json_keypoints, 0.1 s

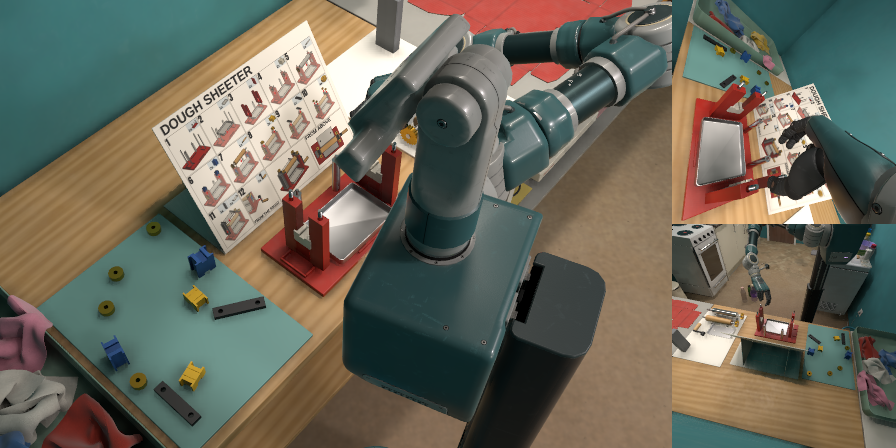R 283 -457 237, 24 -6 -97, 79 60 16, 51, tips 15 14 125, 24 80 126, 6 80 125, -10 40 66, -21 39 59. Base. Camera -39 460 1220, 25 -55 -80, -91 -41 0
{"arm": {"points": [254.2, -450.5, 353.6, 254.7, -478.3, 231.6, 310.8, -435.9, 243.0], "thumb": [14.8, 13.8, 124.7], "index": [24.0, 80.0, 125.7], "middle": [6.2, 80.1, 125.4], "ring": [-9.7, 39.9, 65.8], "little": [-21.4, 39.3, 59.4]}, "base": [0.0, 0.0, 0.000]}

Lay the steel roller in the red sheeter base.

{"arm": {"points": [241.0, -493.4, 353.8, 232.5, -519.4, 231.1, 297.8, -484.8, 242.0], "thumb": [14.8, 11.8, 124.7], "index": [24.0, 81.7, 125.7], "middle": [6.2, 81.8, 125.4], "little": [-21.3, 39.2, 59.1]}, "base": [0.0, -0.2, 0.000]}
